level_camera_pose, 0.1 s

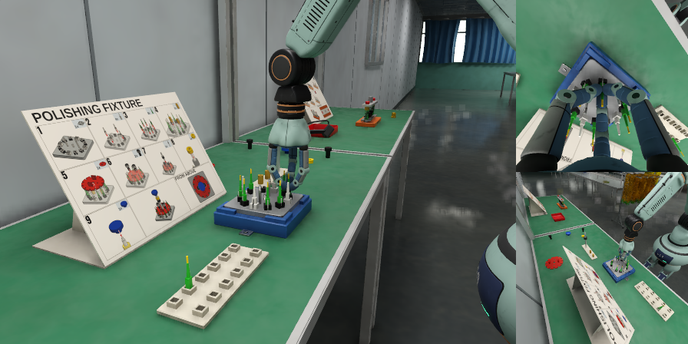R 68 267 806, -1 100 1, -27 1 -96, 2, tips 0 -9 147, 8 5 146, -8 5 147. Base. Camera 347, 0 29 96, 100 0 0
R517567452499600501473501404002t500500500i500500500m500500500 B500500500

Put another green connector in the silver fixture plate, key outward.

R517567452499600501473501404000t500502499i497498499m504499498
